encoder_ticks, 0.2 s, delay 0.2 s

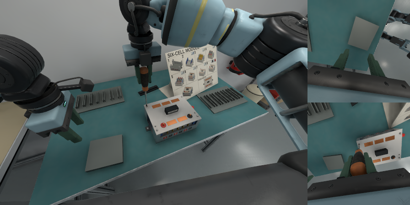R joints 131 12 -85 78 -77 100 -123, 522 -26 250, 1 0 -100, 18 -98 0, 29. L joints 123 50 -79 128 105 -100 2, 371 195 193, -1 0 -100, -98 -21 1, 52. Torso joints 420. Base. Head -9 47. Camera 184 -12 478, 67 -10 -73, -15 -99 0
3535,2187,1076,2934,1171,3189,652,29,3449,2613,1145,3508,3243,911,2076,52,420,0,0,2048,1949,2583

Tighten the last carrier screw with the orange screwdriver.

3568,2186,1018,2933,1210,3158,1249,0,3450,2613,1145,3507,3244,910,2075,52,420,0,0,2048,1949,2583
